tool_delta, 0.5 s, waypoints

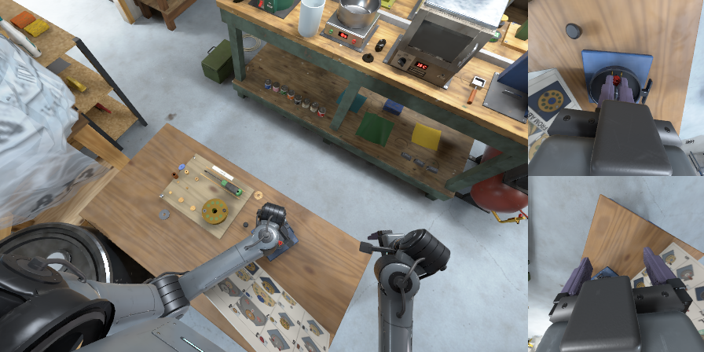R 330 713 39, 0 100 0, 5 0 -100, 94. L 26 900 152, 0 100 0, 89 0 46, 12. Base. Camera 965, 0 93 38, 100 0 0

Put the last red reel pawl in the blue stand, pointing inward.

R500500500 L501500507500500506488 B500500500
